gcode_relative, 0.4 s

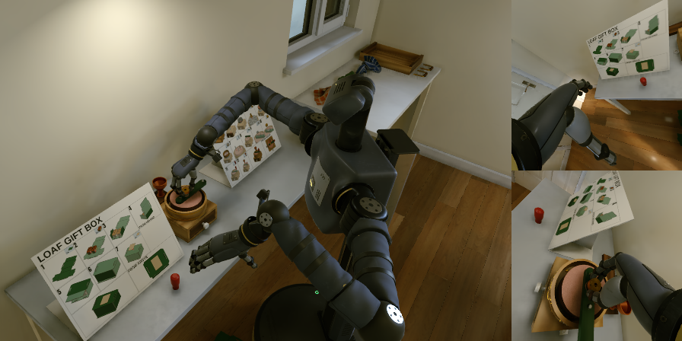R 539 -223 962, -1 0 -100, 90 43 -1, 21, tips 16 27 125, 24 62 126, 7 64 125, -10 42 56, -22 41 51. L 455 285 1137, 0 0 -100, -98 18 0, 96, tips 15 28 114, 21 -121 114, 4 -122 115, -13 -122 112, -29 -118 91. Base. Camera 546 941 1954, -18 -77 -61, -98 17 7

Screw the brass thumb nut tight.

T1 G91 G1 X0.5 Y-0.3 Z0.1 A-0.2 B-0.2 C-40.8 S5.9
T1 M100 (ring) 0.4 1.7 -0.7
